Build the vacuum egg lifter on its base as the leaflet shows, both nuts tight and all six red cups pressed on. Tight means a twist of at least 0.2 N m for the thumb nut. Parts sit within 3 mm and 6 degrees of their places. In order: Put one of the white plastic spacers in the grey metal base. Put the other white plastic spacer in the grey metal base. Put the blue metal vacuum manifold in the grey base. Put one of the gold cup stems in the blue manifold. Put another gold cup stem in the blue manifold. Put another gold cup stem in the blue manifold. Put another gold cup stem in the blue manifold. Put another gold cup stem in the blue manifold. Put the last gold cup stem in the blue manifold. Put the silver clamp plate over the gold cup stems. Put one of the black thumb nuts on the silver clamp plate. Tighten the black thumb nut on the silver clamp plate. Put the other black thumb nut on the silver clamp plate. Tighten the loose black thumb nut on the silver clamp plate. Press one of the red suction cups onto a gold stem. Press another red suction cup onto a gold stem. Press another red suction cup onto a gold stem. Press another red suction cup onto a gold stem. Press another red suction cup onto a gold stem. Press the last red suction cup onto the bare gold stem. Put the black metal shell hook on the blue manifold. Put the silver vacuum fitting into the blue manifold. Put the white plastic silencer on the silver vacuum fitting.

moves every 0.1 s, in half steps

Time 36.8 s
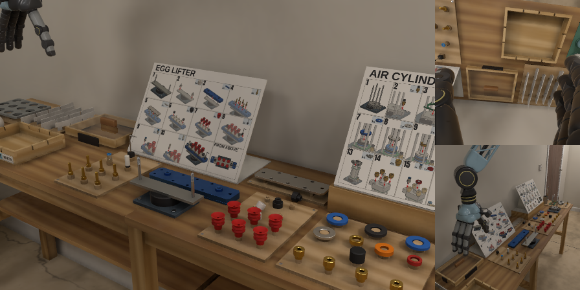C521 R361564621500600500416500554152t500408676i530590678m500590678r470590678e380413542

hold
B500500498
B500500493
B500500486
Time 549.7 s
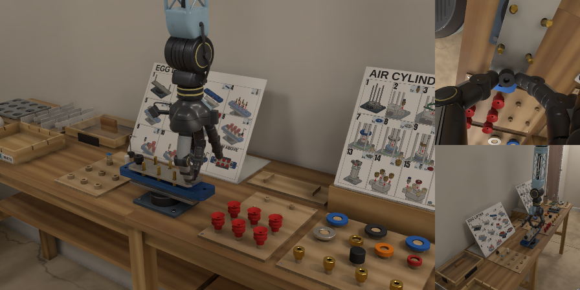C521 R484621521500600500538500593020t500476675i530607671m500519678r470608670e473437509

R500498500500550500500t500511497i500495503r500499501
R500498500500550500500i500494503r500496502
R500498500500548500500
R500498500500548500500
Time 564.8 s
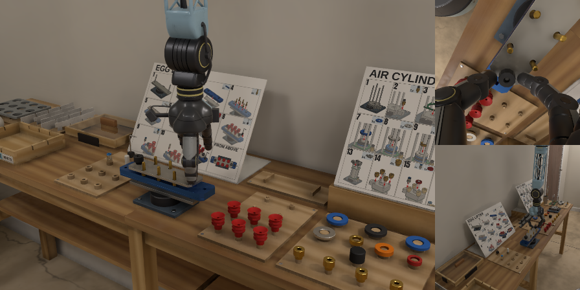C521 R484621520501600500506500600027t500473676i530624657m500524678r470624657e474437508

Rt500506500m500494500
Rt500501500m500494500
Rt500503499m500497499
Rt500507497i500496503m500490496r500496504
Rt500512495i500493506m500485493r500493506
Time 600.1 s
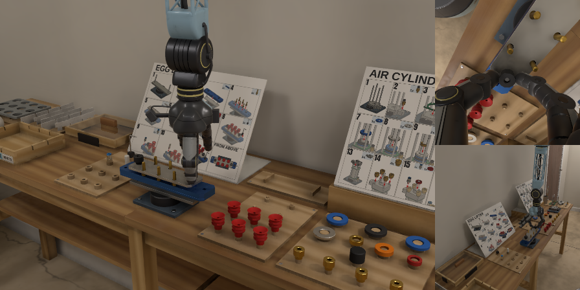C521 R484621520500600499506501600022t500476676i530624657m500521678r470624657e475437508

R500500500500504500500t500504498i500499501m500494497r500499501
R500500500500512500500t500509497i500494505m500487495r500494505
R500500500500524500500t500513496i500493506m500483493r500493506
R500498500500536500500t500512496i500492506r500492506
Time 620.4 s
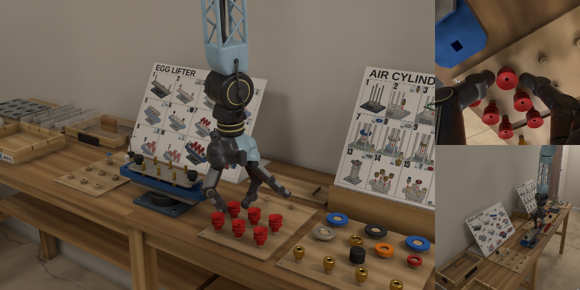C521 R509636507505600502593495537035t500469676i530621660m500527678r470620661e489453496

Rt500502500i500504497m500498500r500504497
Rt500504500m500496500
Rt500504500
Rt500504500m500496500
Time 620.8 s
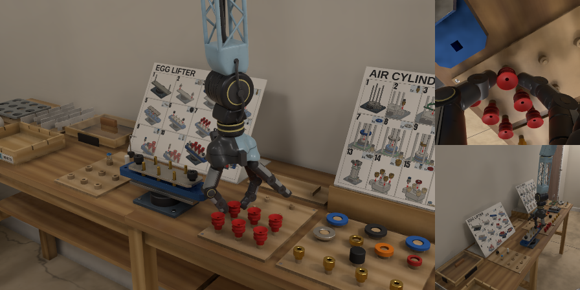C521 R509636507505600502593495537028t500473676i530624657m500524678r470622659e489453496

Rt500501500m500498500
Rt500503499i500496503m500493498r500500499
Rt500507498i500493506m500487496r500496503
Rt500508497i500492506m500486495r500493506
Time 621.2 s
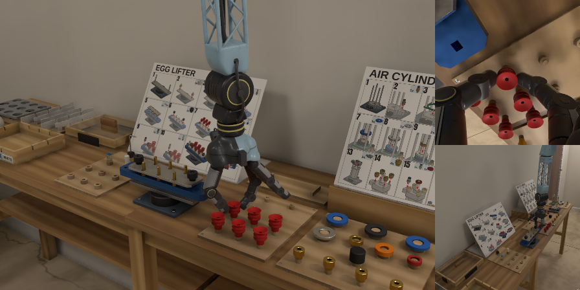C521 R509636507505600502593495537025t500473676i530620661m500522678r470616664e489453496

Rt500510497i500492506m500486495r500493505
Ri500492506r500495504
Ri500492505r500496503
Ri500492505r500495503
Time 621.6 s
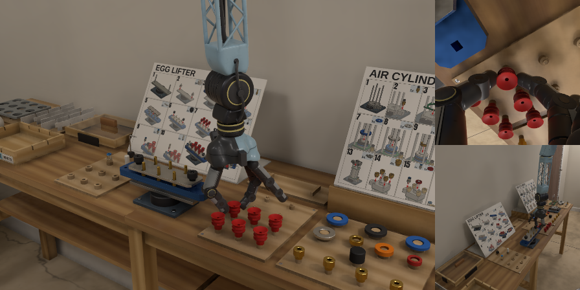C521 R509636507505600502593495537024t500474675i530609668m500522677r470610669e489453496

R500498500i500492505r500497502
R500494500i500492505r500498501
R500490500i500492505r500497502
R499484499i500492504
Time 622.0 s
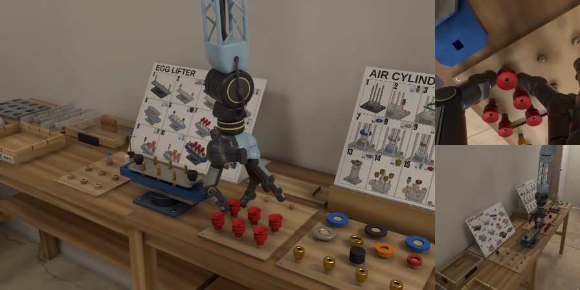C521 R509635507505600502593495537024t500474675i530600674m500522677r470606671e489452496

R499478499
R500472500
R500464503
R497458503
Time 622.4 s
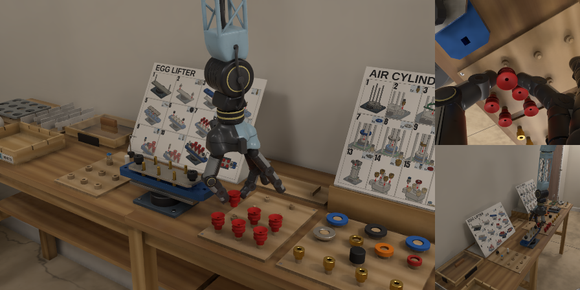C521 R508628507505600502593495537024t500474675i530596676m500522677r470604672e488446495

R493454504
R490448507
R486440508
R483434508
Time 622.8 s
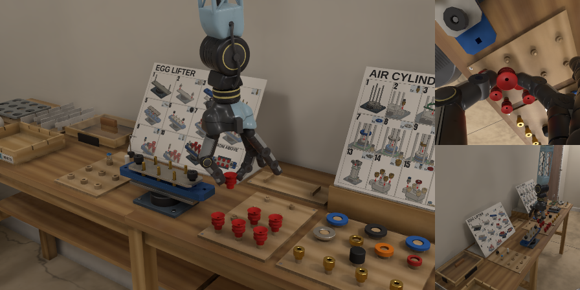C521 R506616509505600502593494537024t500474675i530596676m500522677r470604673e485435496

R481436509
R473446512
R460460518
R447478525
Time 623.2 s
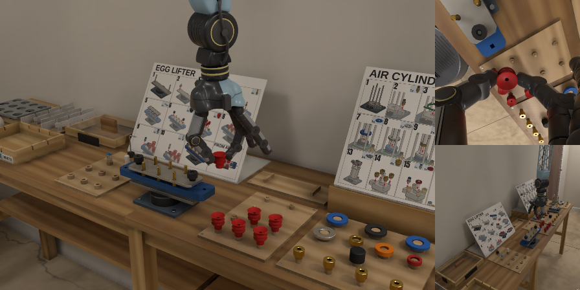C521 R499606512505600502593494537024t500474675i530596676m500522677r470604673e479424498

R438492530
R432500533
R431502534
R431504532
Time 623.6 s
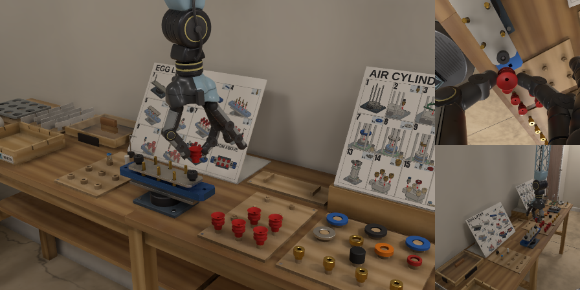C521 R485606519505600502593495537024t500474675i530596676m500522677r470604673e470422506

R434502532
R440502529
R444502525
R450502519
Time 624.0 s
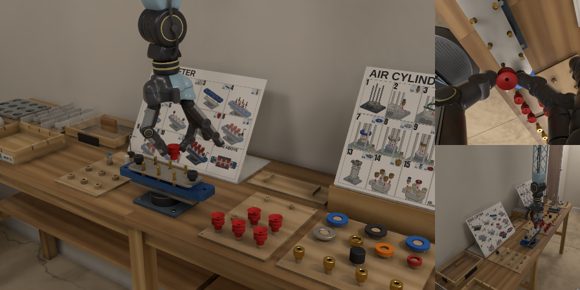C521 R472606525505600502593495537024t500474675i530596676m500522677r470604673e460422513

R457502518
R464502517
R468502513
R477504511
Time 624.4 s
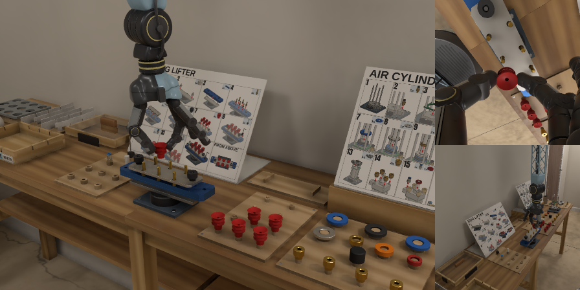C521 R464607528505600502593495537024t500474675i530596676m500522677r470604673e454423518

R484506507
R494508503
R499506501
hold
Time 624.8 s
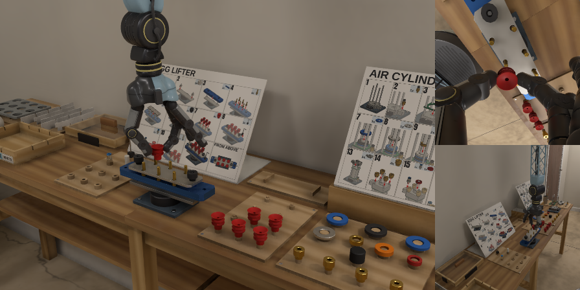C521 R463608529505600502593495537024t500474675i530596676m500522677r470604673e453424519

hold
R500500500
R500504500
R500508503
R500510503
R500510503
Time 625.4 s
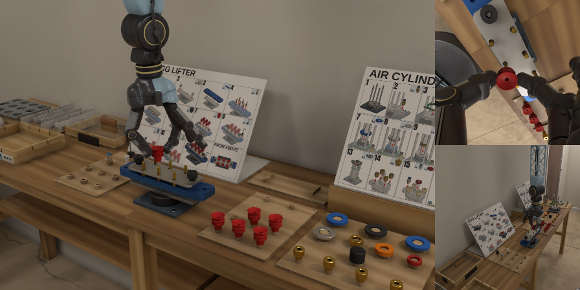C521 R463610529505600502593495537024t500474675i530596676m500522677r470604673e453425520

R501510501
R501510501
R500508500
hold
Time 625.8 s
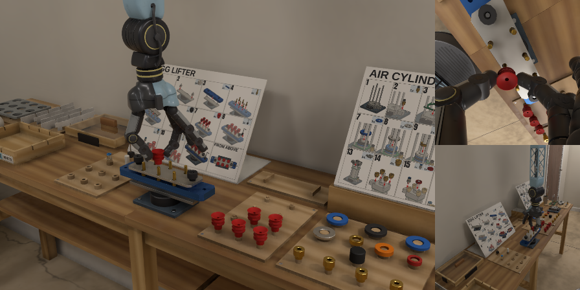C521 R463612529505600502593495537024t500474675i530596676m500522677r470604673e454427520

R500504500
R500504500
R500506500
hold
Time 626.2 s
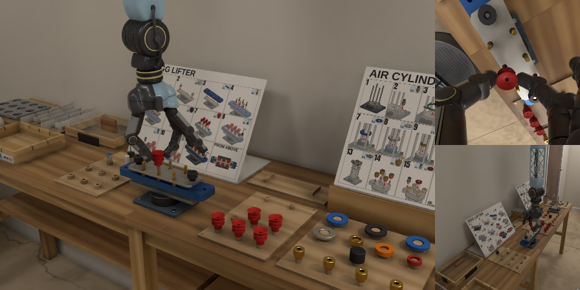C521 R463613530505600502593495537024t500474675i530596676m500522677r470604673e454428520

R499504499
R499504499
R501504499
R501504499
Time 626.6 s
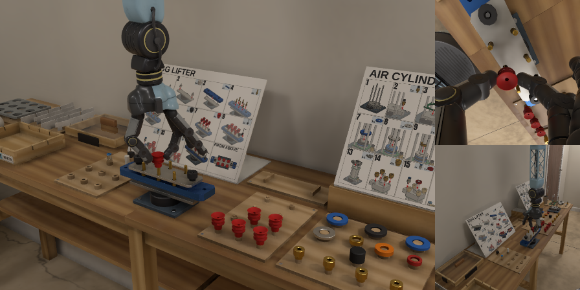C521 R463614529505600502593495537024t500474675i530596676m500522677r470604673e454429521

R500504500
R500506500
R500506500
R500498500
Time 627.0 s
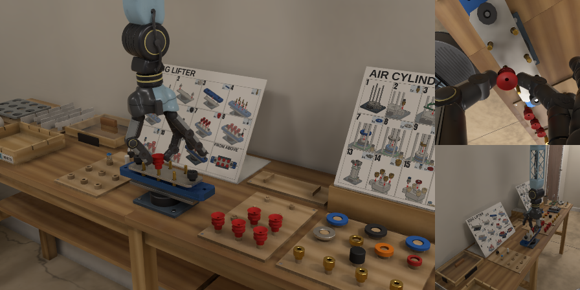C521 R463615529505600502593495537024t500474675i530596676m500522677r470604673e454430521

hold
hold
hold
hold
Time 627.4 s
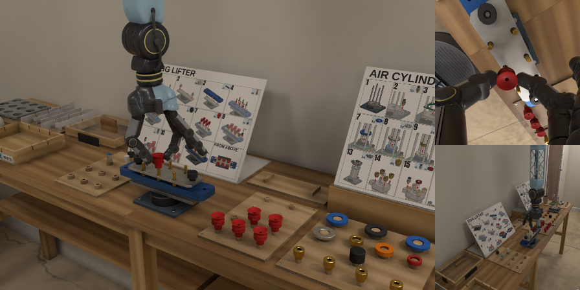C521 R463614529505600502593495537024t500474675i530596676m500522677r470604673e454430521

hold
Rt500512496m500483494r500502499
R500502500t500520493i500502499m500472488r500503498
R500504497t500526489m500463481r500503498
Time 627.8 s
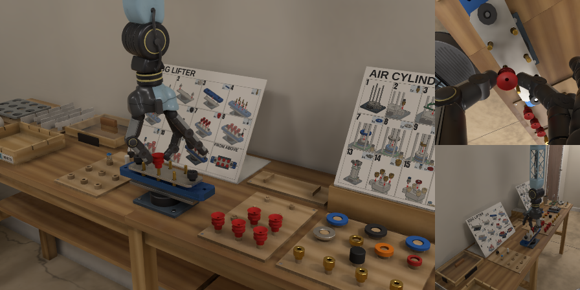C521 R463614529505600502593495537024t500475675i530596676m500522677r470607671e454430521

Ri500501500
R499502499i500499501m500462481
R500502500i500498501
R501504499i500498501
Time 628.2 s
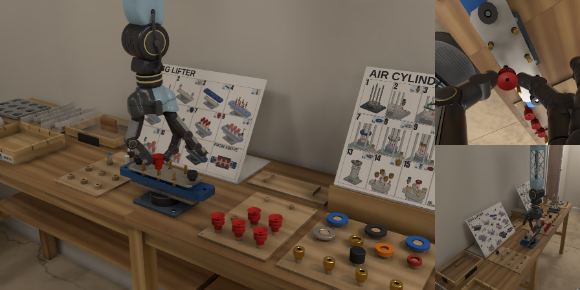C521 R463615529505600502593495537023t500476675i530596676m500522677r470605672e455430521

R503504500
R501504501
hold
R500502500
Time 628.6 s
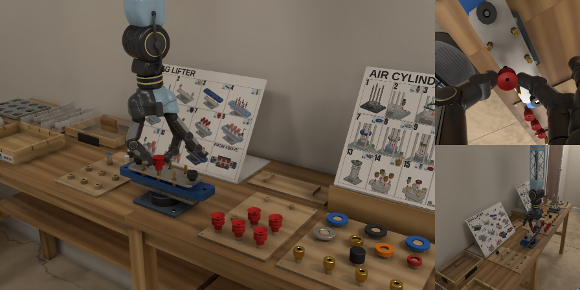C521 R463616529505600502593495537023t500476675i530595676m500522677r470605672e455431521

R500504500
R500506500
hold
R500504500
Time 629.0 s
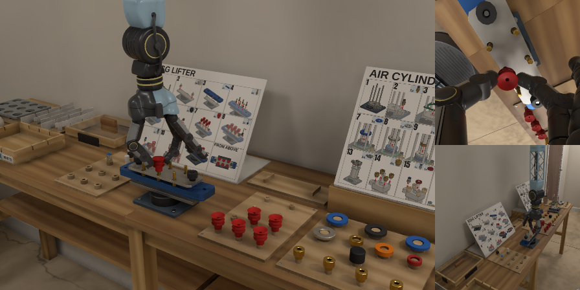C521 R463616529505600502593495537023t500476675i530595676m500522677r470605672e455432521

R500504500
R500504500
R500504500
R500506500
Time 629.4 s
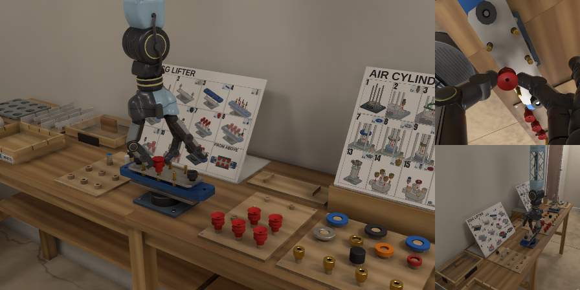C521 R463617529505600502593495537023t500476675i530595676m500522677r470605672e455432521

R500508500
hold
R500510500
R500512500
hold
R501514499
hold
R501500501
R500500500
